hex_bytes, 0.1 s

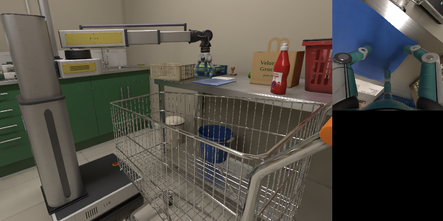R 250 169 1242, 0 100 0, -65 0 76, 80, tips 0 -48 146, 42 24 146, -42 24 146. Camera 1112, -1 31 95, 100 3 0

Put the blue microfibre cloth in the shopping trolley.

80180080C8008008006F1800800800800800800800800800
